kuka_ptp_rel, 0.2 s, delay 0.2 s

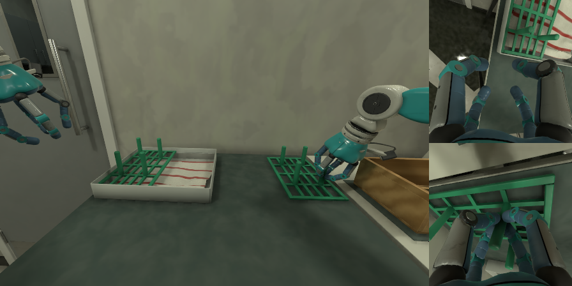R joints 56 43 -52 71 68 -67 -89, 609 -255 47, 30 19 -94, -54 84 0, 9, tips 0 -10 120, 12 0 122, 0 12 122, -12 0 121. L joints 106 88 -117 109 -75 47 3, 472 388 189, 29 -18 -94, 82 -46 34, 45, tips 0 29 123, 30 0 123, 0 -29 123, -30 0 123. Torso joints 502. Base. Head 6 20. Camera 169 9 286, 93 9 -34, 10 -100 0

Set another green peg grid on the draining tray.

R: PTP_REL {A1 -0.20, A2 0.42, A3 0.38, A4 0.46, A5 0.32, A6 0.17, A7 -0.13}
R: GRIP(0.0)
L: GRIP(45.3)
